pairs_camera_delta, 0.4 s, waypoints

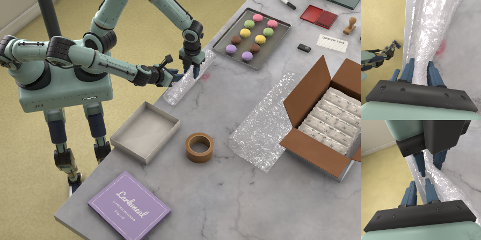R -10 -184 1975, 61 -8 79, 66 59 -45, 25. L 46 -195 1978, 0 61 79, 83 44 -33, 34. Camera 2392, 0 -61 -79

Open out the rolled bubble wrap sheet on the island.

R: position x=+0 y=+8 z=+10 grip=+1 | L: position x=+0 y=+0 z=+0 grip=-1
